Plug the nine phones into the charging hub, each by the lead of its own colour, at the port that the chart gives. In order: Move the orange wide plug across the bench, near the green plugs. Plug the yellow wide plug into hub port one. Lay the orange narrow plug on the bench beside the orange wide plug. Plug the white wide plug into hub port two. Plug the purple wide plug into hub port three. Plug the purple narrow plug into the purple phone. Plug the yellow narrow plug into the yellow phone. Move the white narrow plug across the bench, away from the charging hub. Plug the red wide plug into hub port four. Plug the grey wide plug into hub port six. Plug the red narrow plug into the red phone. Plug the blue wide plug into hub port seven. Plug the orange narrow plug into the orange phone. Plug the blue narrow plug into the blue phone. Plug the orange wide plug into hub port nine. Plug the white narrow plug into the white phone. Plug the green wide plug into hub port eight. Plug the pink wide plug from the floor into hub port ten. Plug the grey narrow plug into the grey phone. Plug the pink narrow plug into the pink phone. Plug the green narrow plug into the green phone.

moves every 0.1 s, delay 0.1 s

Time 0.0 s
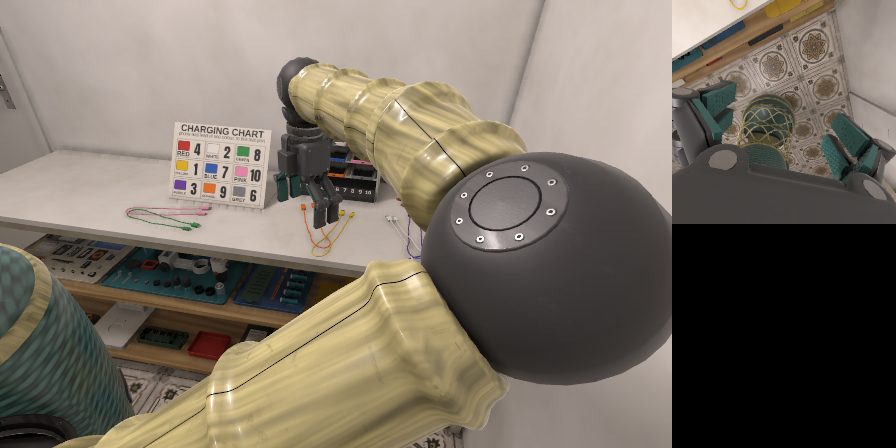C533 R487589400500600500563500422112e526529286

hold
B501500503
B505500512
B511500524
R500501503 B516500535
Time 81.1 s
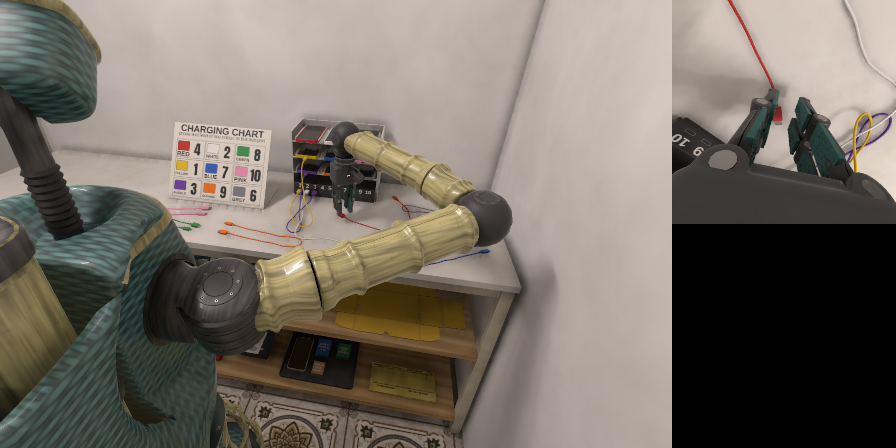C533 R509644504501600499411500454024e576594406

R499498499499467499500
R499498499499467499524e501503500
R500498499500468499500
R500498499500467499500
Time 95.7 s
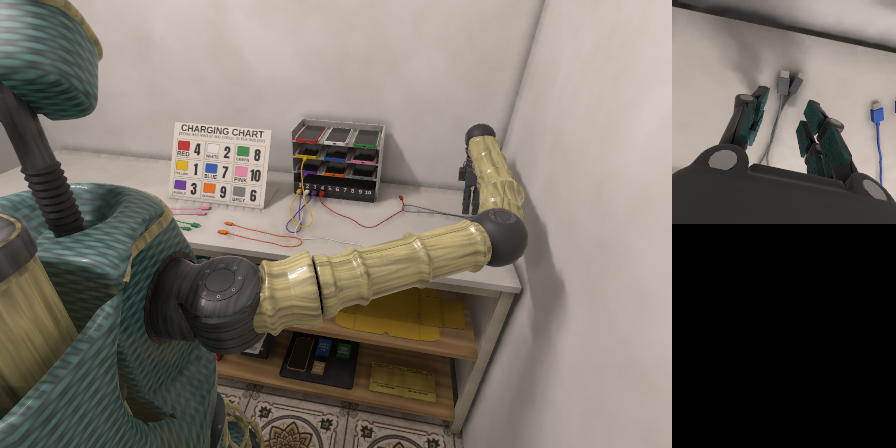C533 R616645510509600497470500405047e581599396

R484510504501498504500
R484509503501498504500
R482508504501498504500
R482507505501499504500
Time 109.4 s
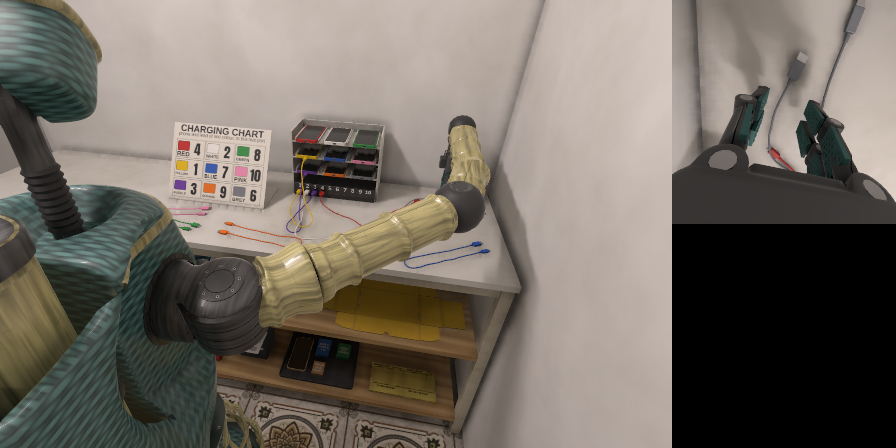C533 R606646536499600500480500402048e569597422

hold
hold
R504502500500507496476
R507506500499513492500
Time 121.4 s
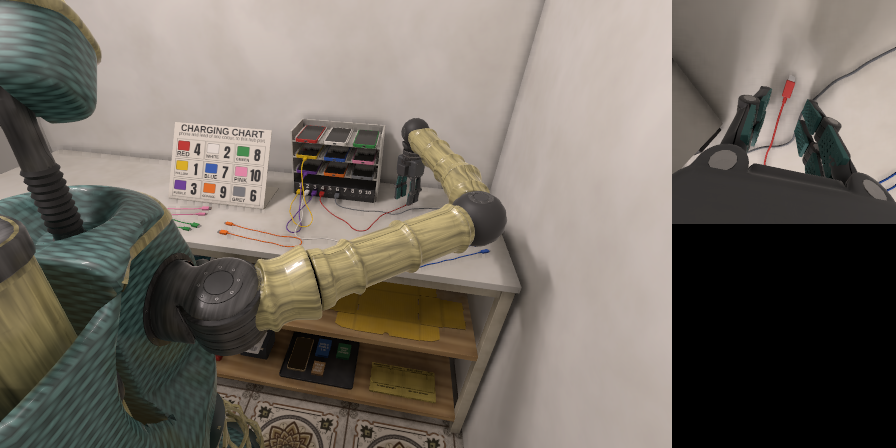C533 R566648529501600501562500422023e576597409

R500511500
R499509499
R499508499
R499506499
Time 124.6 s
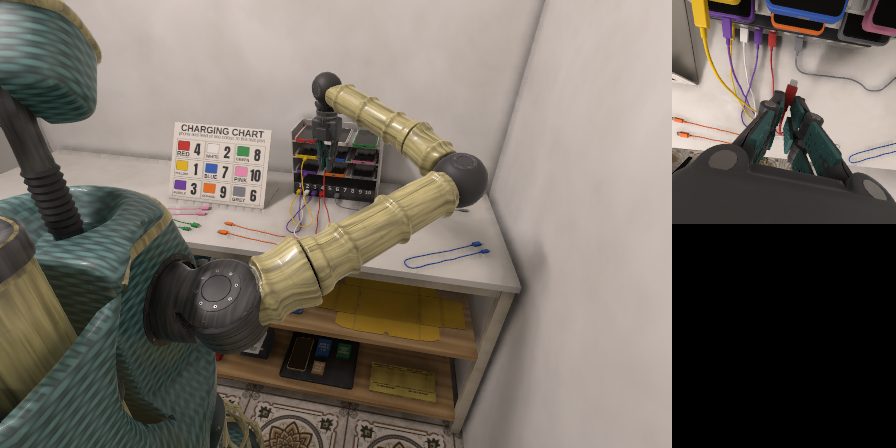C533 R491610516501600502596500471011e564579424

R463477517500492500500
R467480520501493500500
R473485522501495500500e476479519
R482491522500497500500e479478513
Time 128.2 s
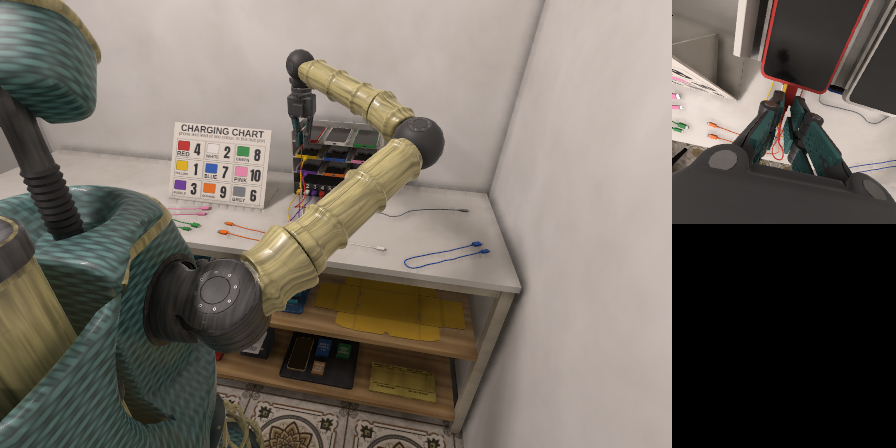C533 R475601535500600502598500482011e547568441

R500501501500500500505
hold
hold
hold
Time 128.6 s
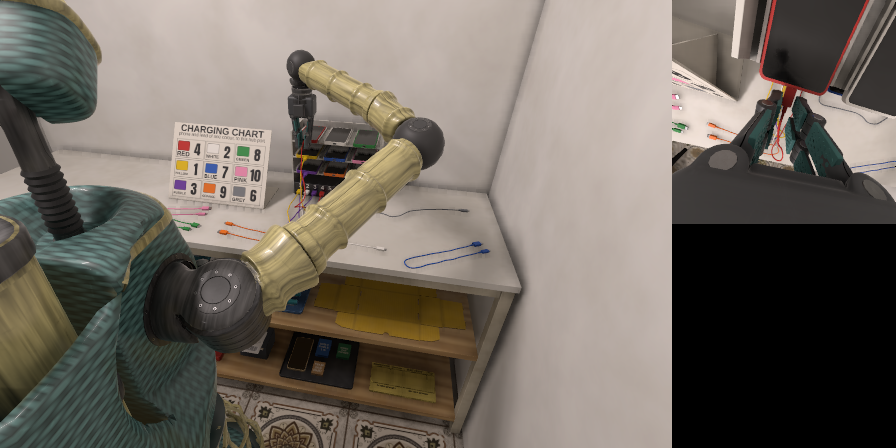C533 R475602536500600502598500482016e547568441

R499497499
R499493498
R499488495
R499485492500500500532
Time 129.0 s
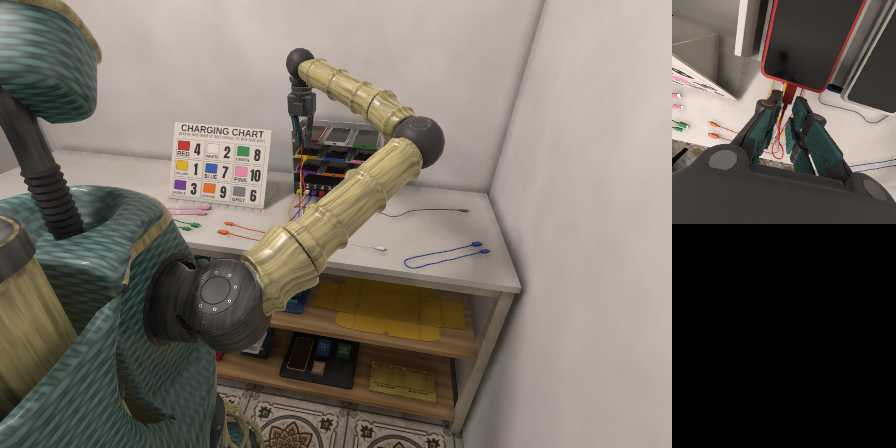C533 R475599535500600502598500482016e547567441

R503485488
R510488482500501500500
R521494476500503500500
R532500472501505500500
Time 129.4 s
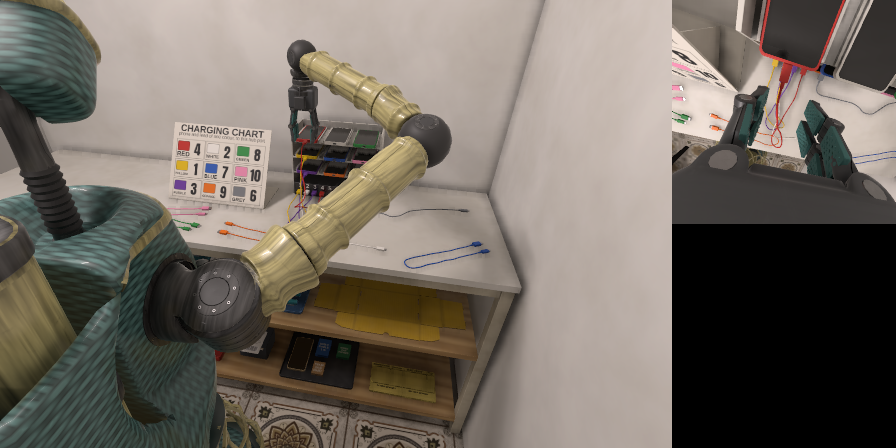C533 R479594527501600502598500480049e552565434

R540504469501507500500
R543507469500509500500
R543509470500509500500e530516464
R544510472500510500500
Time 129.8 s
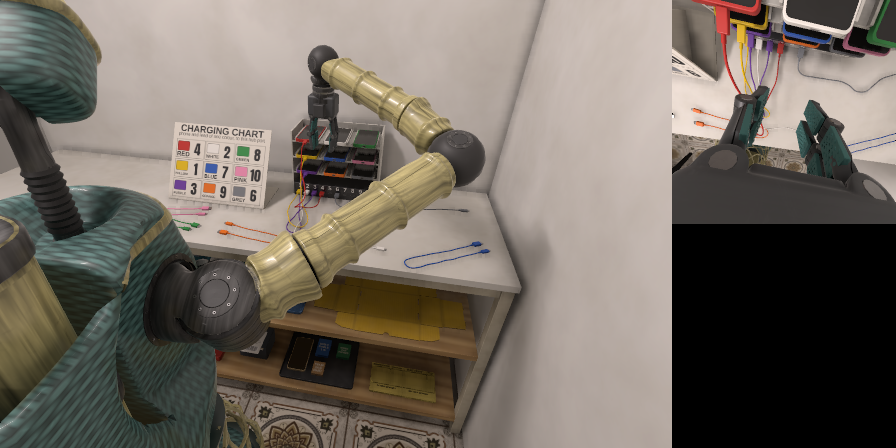C533 R497597513501600504595500468049e565571417

R544511474500511500500
R544512476500511499500
R545514477500512499500
R546516477500513499500
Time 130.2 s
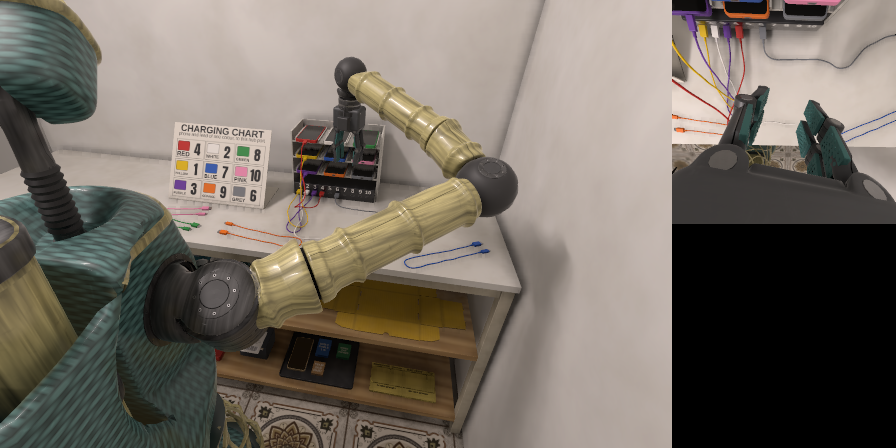C533 R516603502502600505588501452049e575578400

R546517477500513499500
R546518479500512499500
R547518480500513499500
R547518481501513499500e513523466
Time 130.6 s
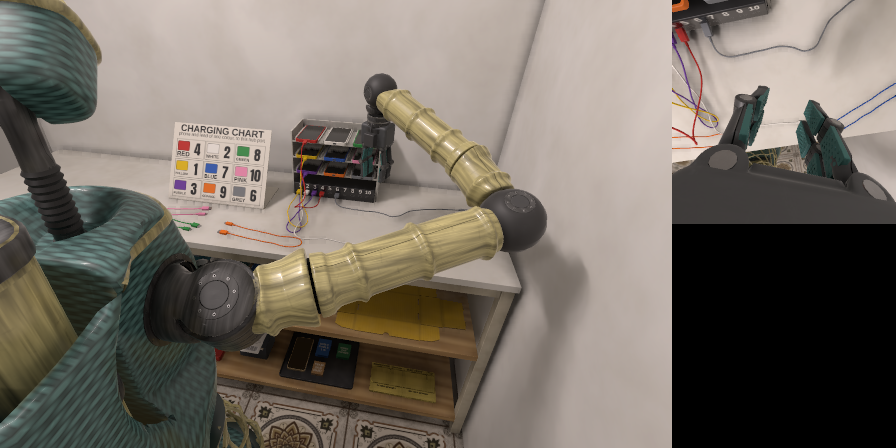C533 R537611491504600505577500436048e582586383

R547518481501513499500
R546518480500513499500
R546517482500513499500
R547518485500512499500
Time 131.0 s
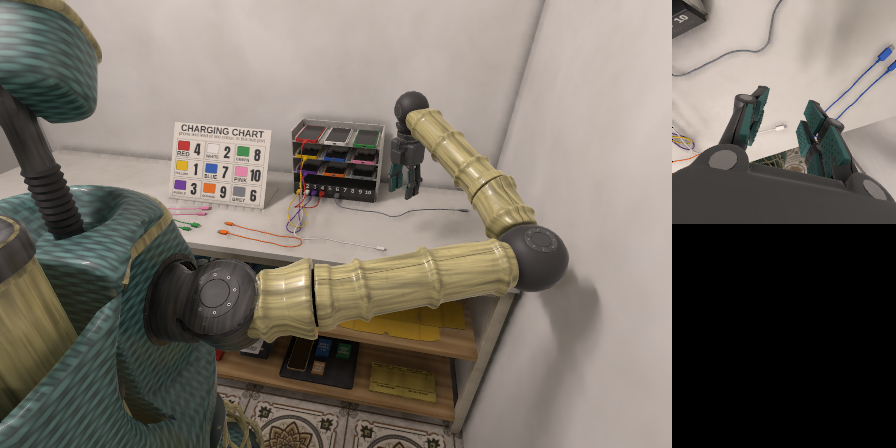C533 R557619482505600505563500422048e586595369

R546519486501512499500
R546520486501511498500
R546520487500511498500
R545520488500510499500
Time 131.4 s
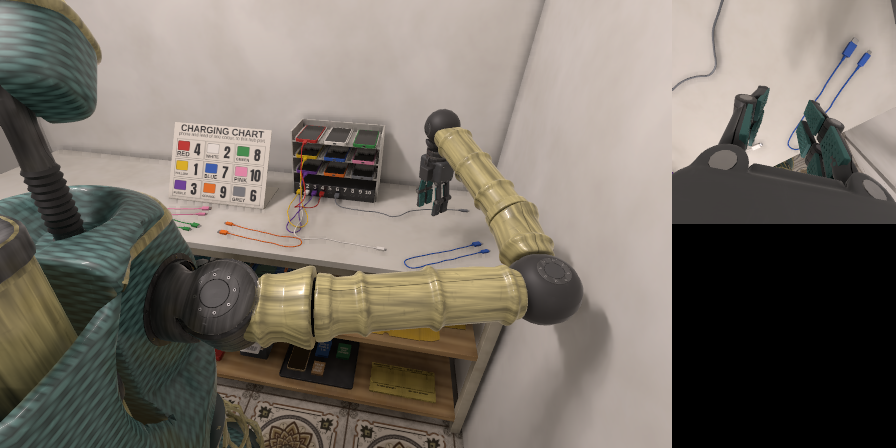C533 R578628476507600504548500412049e587601358

R545521490501509499500
R546523490501509498500
R540524492500507499500
R534524495500505499500
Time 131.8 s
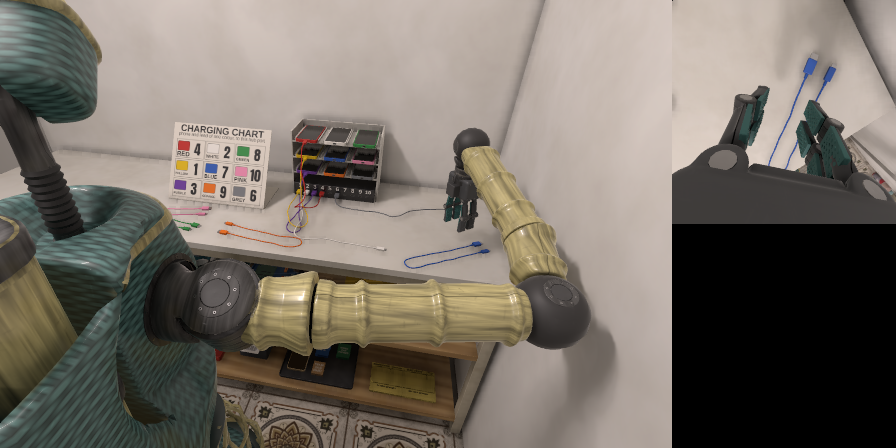C533 R597638471508600504537500407049e587605351

R523521497500504499500
R512516498
R504509500
hold
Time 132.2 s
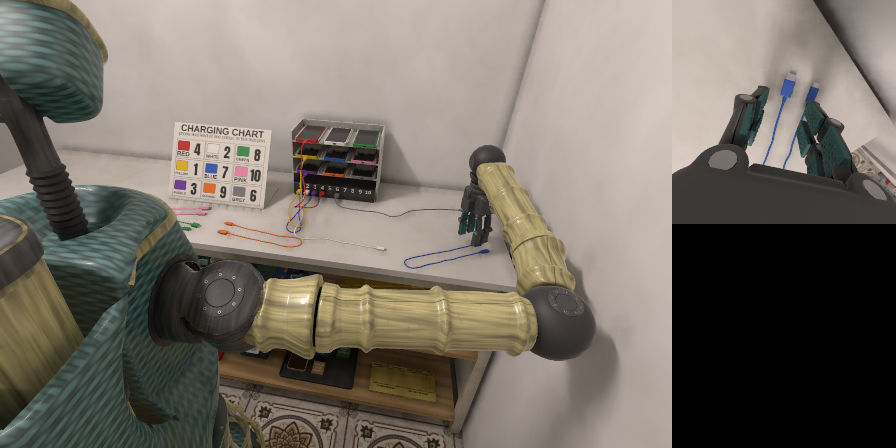C533 R606647469508600503533500406049e587607349

hold
hold
hold
R496498500
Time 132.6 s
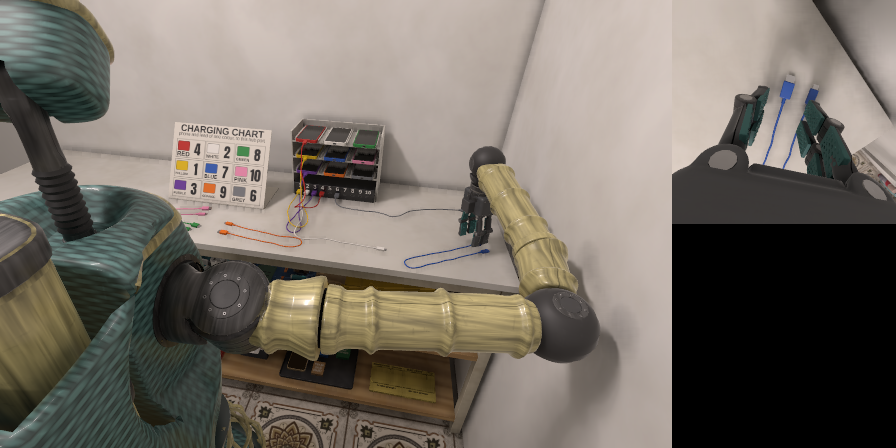C533 R605646469509600503533500406049e587607350

R496498500
R496499501
R497500501
hold
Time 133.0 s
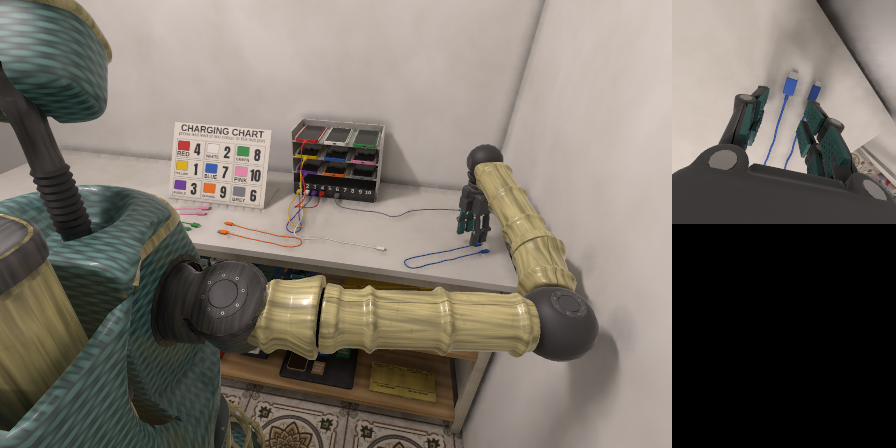C533 R604645470509600503533500406049e587606350

hold
hold
R504505500500500500475
R506509500
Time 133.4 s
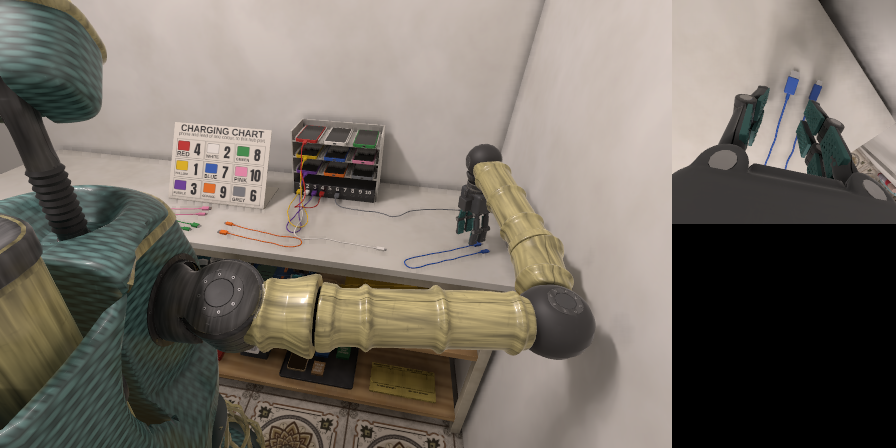C533 R604646470510599503534500406044e587607350

R506513499
R504515499
R502513500
R501510500
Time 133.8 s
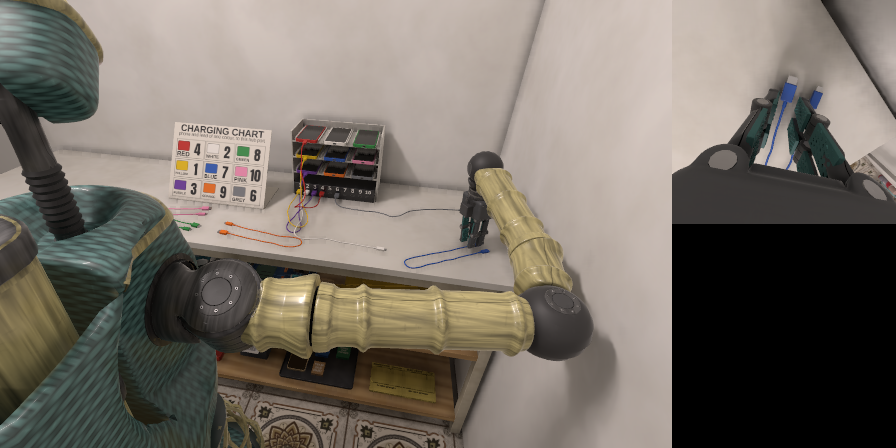C533 R606651470509600503534500406024e587607349

R499508499
R498505500
R498504500500500500490
R498504500500500499490
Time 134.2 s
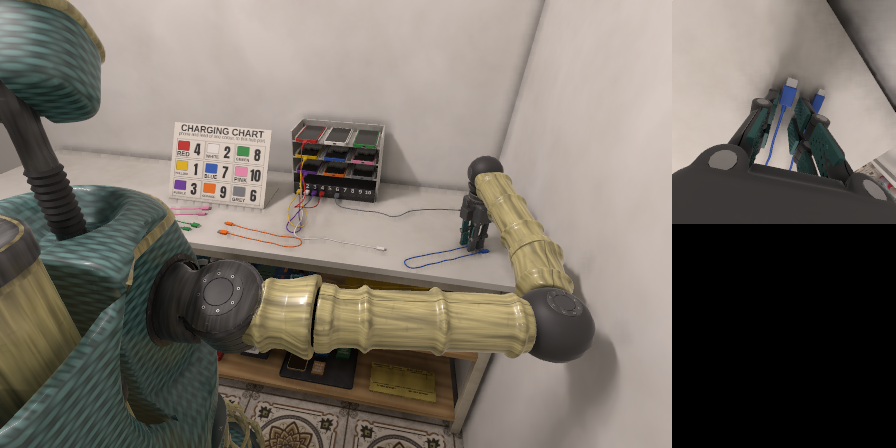C533 R606653469509600503533500406023e587608349

R498504500500500499490
R499504500500500500495
hold
R499504500500500500495
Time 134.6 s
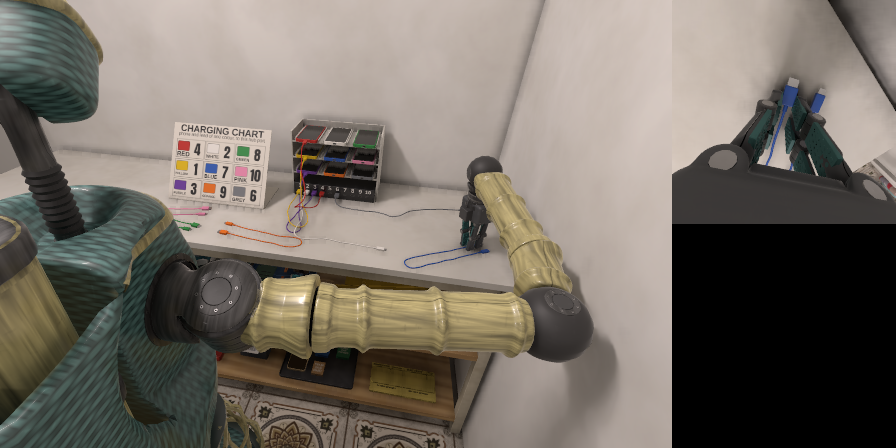C533 R606653469509600503533500406015e587608349

R498502500
R496495502
R491487505500499500490
R479482510500496499500
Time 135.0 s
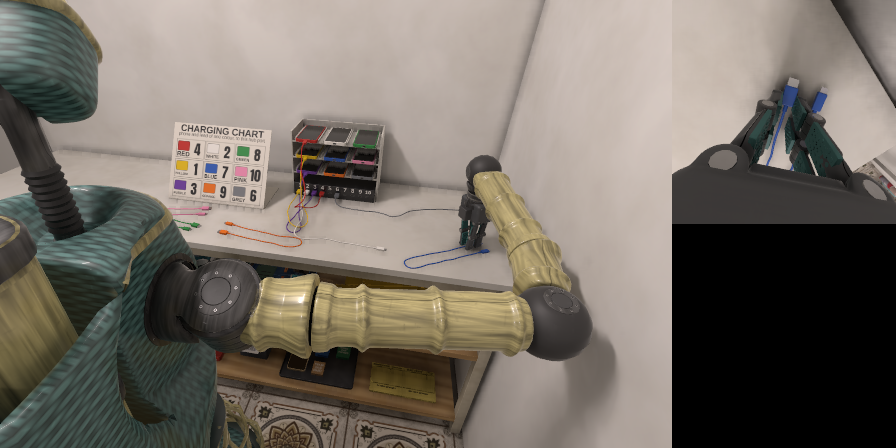C533 R604651471509600503534500406015e587607350

R466483515500493499500
R458488519500490499500
R454492521500487499500
R452494522501485499500e500497519
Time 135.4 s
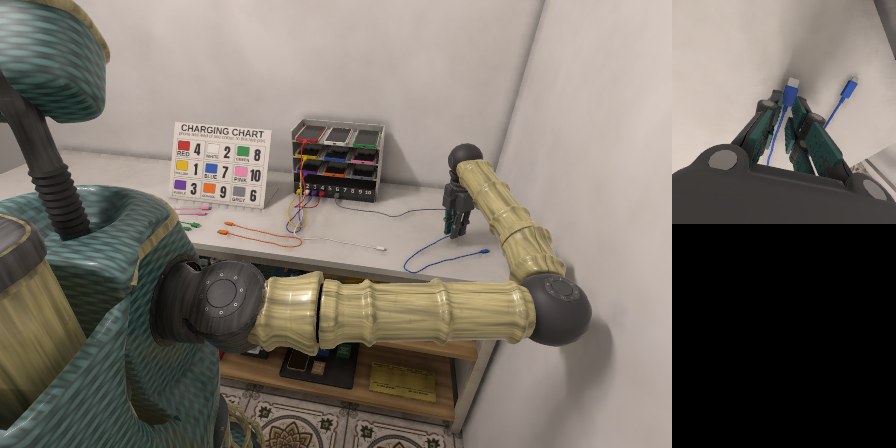C533 R589646479510599505547500412015e587603357

R451496522501484500500e499498518
R451499523501482500500e498495520
R454499523501481499500
R456500521501481500500
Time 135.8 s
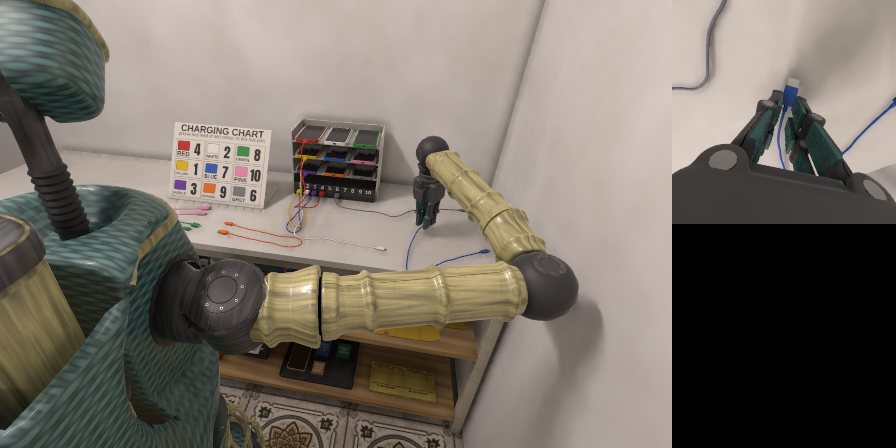C533 R568645489510599509569499427015e586600368

R457502520501481500500
R459503522501481500500
R460502523501481501500
R458502523501481501500
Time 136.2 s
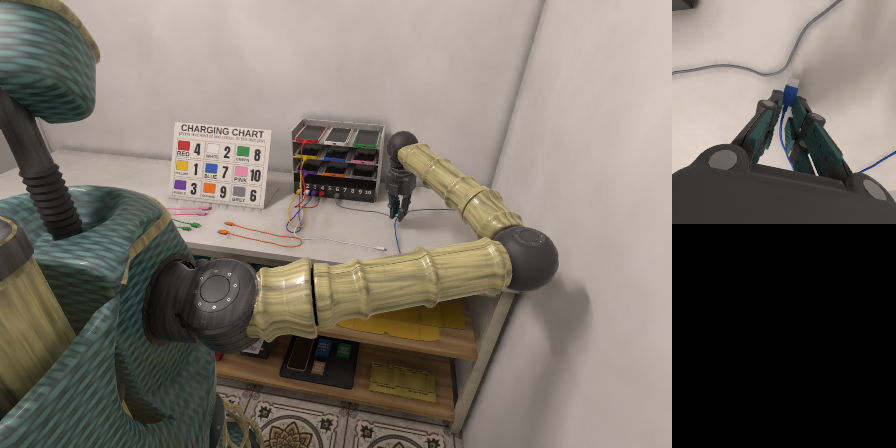C533 R550645500508599512587499450015e585596379

R455499522501481500500
R454498521501482499500e491496531
R455498521502483500500e490495530
R457500522502485501500e489494530
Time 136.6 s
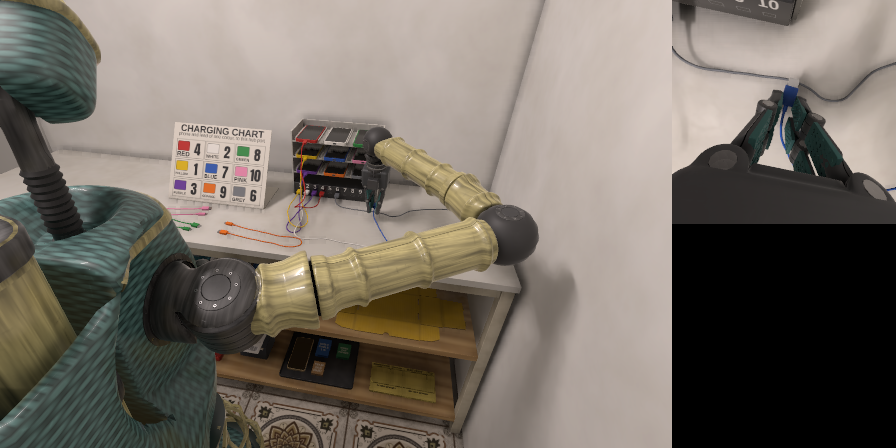C533 R530645510505599515597499476015e581593393

R458500522501487501500
R460504523501489500500
R467507524501491500500
R479510520501494500500
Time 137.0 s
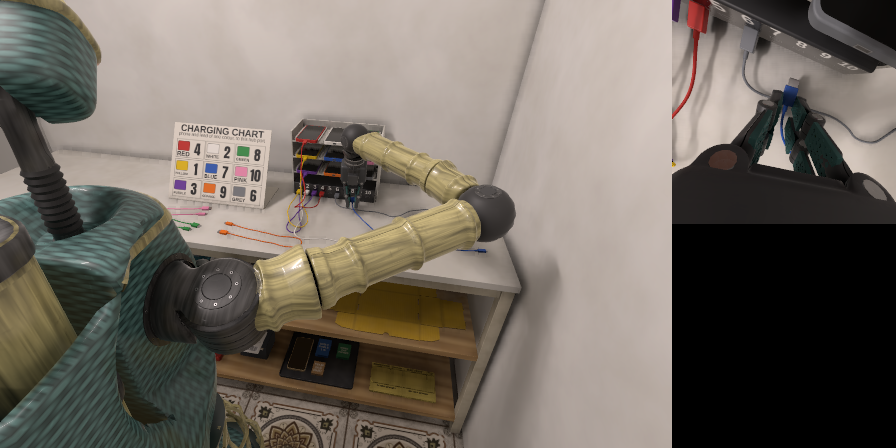C533 R514647521501599516600500493015e575590408

R490510515
R497506508
hold
hold
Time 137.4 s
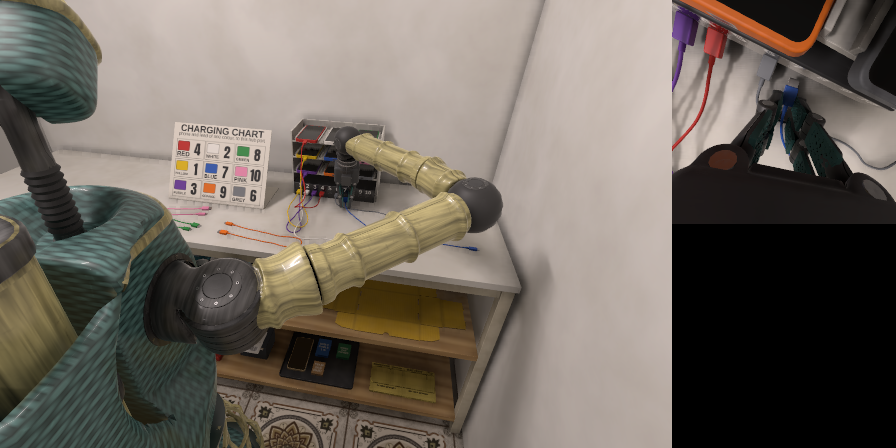C533 R512650525501599517600500495015e573590412

hold
hold
hold
R500500499
R502500499
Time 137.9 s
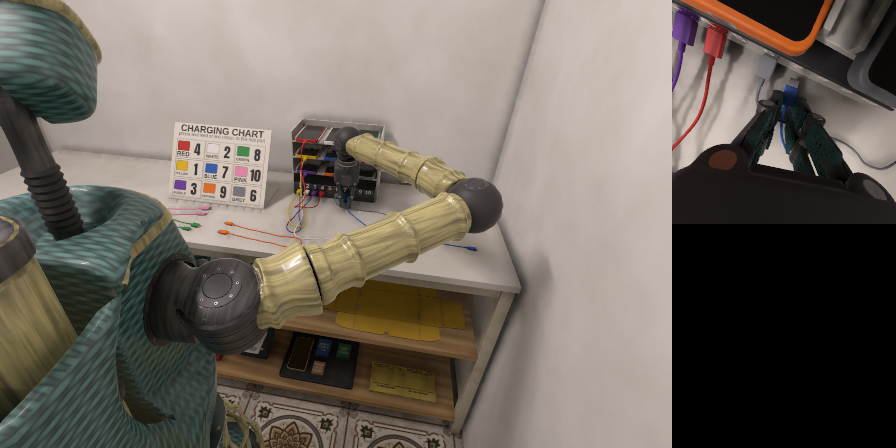C533 R512650525501599517600500495015e573590412

R503501499
hold
hold
hold
R498499501
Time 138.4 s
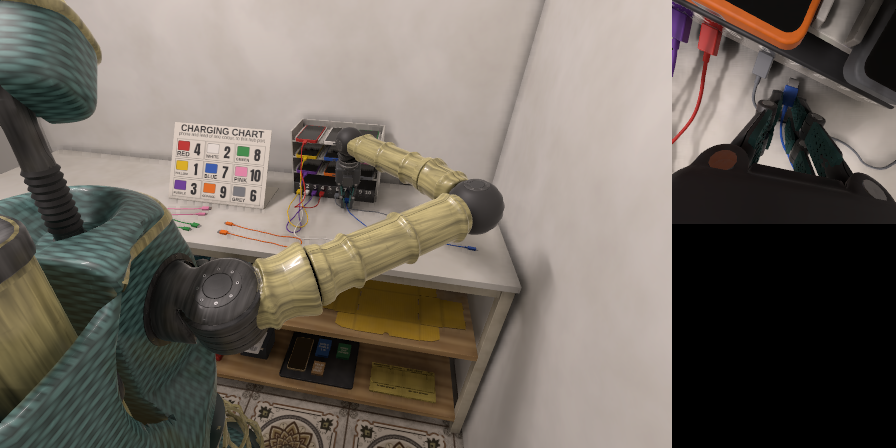C533 R513650525501599517600500495015e574591411

R497498502
R495497503
R495497503
R496497503
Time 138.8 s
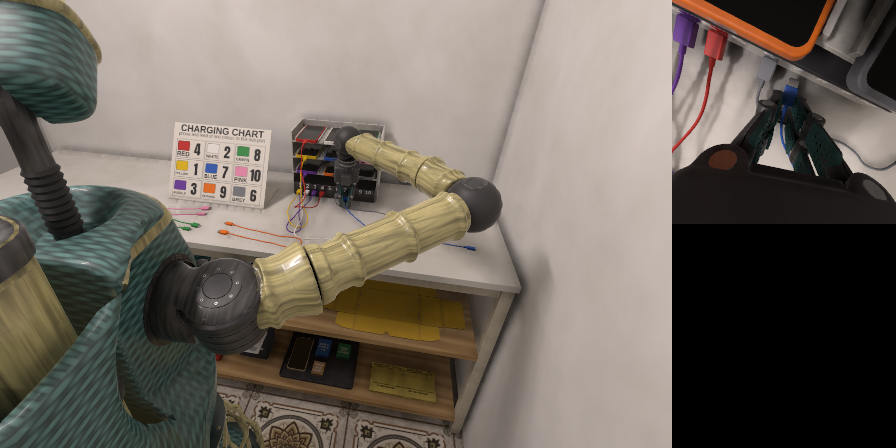C533 R511650526501599517600500495015e573590413

R498498503
R499499504
R498500505500503500500
R497500504500505500500
